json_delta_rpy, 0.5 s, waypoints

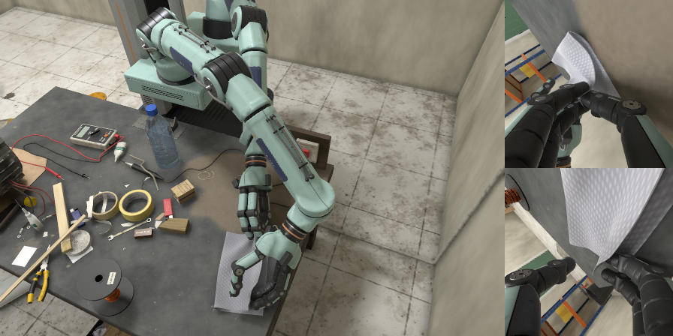R 588 -771 449, -32 -71 -62, 73 23 -64, 41, tips 0 -32 177, 15 31 178, -15 31 178. L 539 -601 444, 36 -81 -47, 33 57 -75, 0, tips 0 0 174, 15 -8 179, -15 -7 179. Camera 776 -1068 1305, -30 59 -75, 91 41 -4

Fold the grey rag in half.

{"right": {"position": {"x": -3.6, "y": -1.4, "z": 3.5}, "grip": 0.26, "thumb": {"thumb_x": 0.0, "thumb_y": 0.3, "thumb_z": 0.1}, "index": {"index_x": 0.0, "index_y": -0.3, "index_z": -0.2}, "middle": {"middle_x": 0.0, "middle_y": -0.4, "middle_z": -0.1}}, "left": {"position": {"x": 0.1, "y": 0.1, "z": 0.0}, "rotation": {"roll": 0.0, "pitch": 0.1, "yaw": 0.1}, "thumb": {"thumb_x": 0.0, "thumb_y": -24.5, "thumb_z": -15.7}, "index": {"index_x": 0.0, "index_y": 25.1, "index_z": -13.3}, "middle": {"middle_x": 0.0, "middle_y": 25.7, "middle_z": -14.1}}}
